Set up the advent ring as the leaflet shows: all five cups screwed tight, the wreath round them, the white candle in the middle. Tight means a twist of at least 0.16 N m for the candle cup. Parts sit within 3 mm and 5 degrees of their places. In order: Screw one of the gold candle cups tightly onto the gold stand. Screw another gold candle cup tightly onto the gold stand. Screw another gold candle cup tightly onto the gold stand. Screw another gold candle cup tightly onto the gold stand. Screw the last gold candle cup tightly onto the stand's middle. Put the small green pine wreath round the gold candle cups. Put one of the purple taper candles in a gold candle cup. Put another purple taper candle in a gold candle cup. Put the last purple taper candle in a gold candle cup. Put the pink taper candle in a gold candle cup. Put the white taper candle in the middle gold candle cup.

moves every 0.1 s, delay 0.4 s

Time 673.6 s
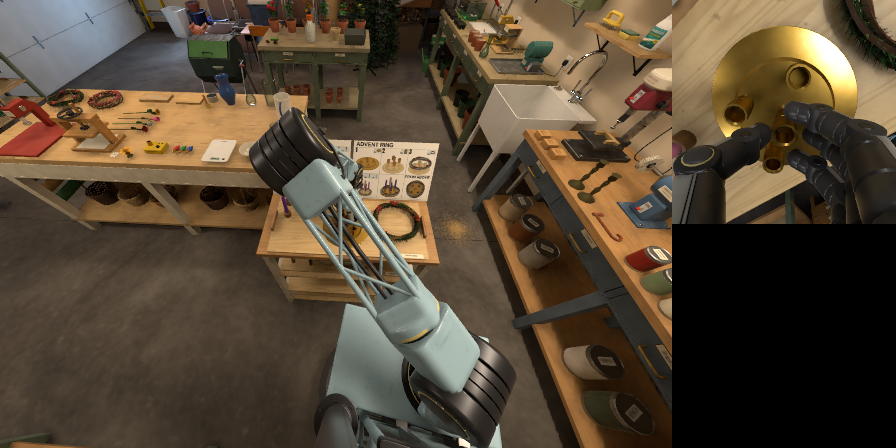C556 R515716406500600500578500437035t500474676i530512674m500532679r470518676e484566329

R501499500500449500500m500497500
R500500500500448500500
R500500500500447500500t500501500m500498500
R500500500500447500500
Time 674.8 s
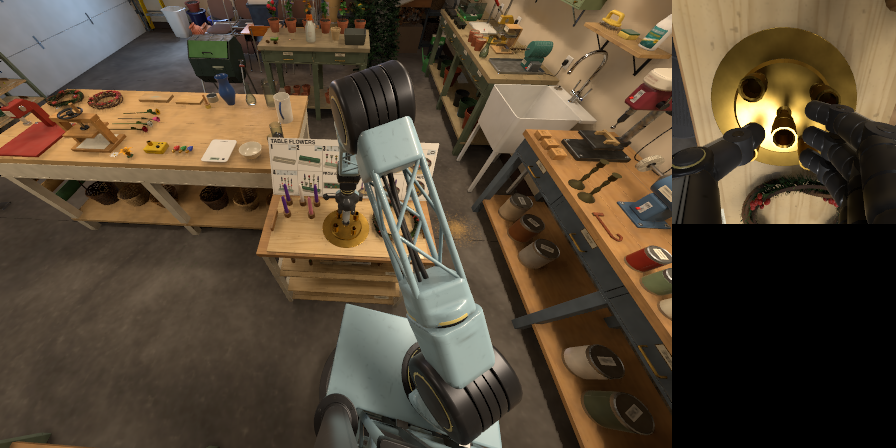C556 R515716406501600500508500600040t500467676i530530678m500531678r470530678e517552340

hold
Rt500502500i500498500m500497500r500497500
Rt500506500i500494500m500493500r500494500
Rt500509500i500491500m500490500r500491500
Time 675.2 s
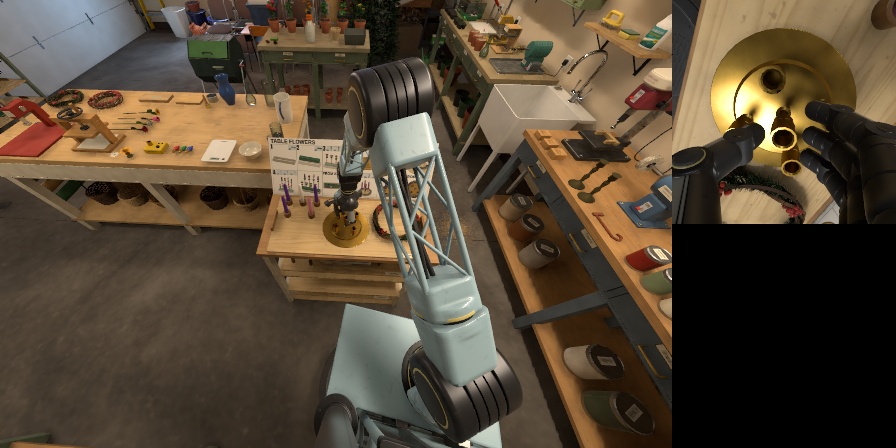C556 R515716406500600500466500594040t500467676i530530678m500531678r470530678e524551342

Rt500511500i500489500m500489500r500489500
Rt500511500i500489500m500489500r500489500
Rt500504499i500500499m500498499r500500499
Rt500513494i500498498m500493496r500498498
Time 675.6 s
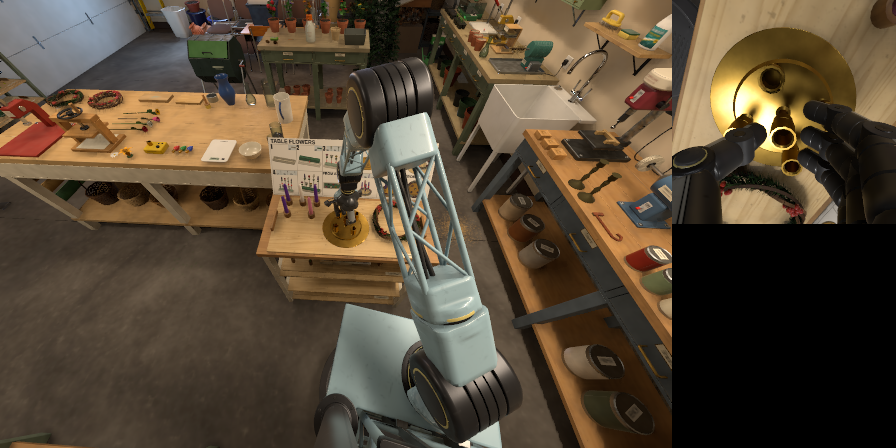C556 R515716406500600500467500594036t500469676i530528678m500528678r470528678e523551342

Rt500522489i500495496m500488494r500495496
R500500500500506500500t500523489i500493497m500487495r500492497e494501498
R500499500500519500500t500523490i500492498m500483495r500491498
R500499500500530500500r500495499
